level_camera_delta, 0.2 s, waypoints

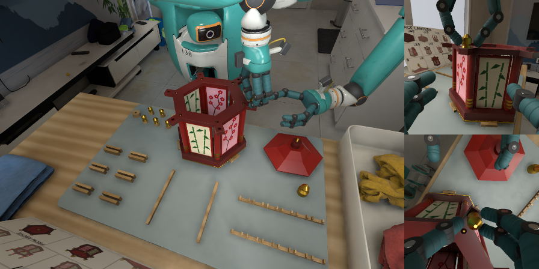R 109 345 431, 7 100 -4, 32 -6 -94, 19, tips 0 -18 145, 12 19 146, -12 16 146. L 194 405 456, -98 0 -19, -19 0 98, 89, tips 0 54 145, 12 -53 146, -12 -53 147. Base. Camera 1340, -5 74 67, 100 7 0

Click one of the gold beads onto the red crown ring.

R500501500500500500504t500499500i500500501m500504501 L500500500500499500501t500500500i500499500m500499500 B500500500
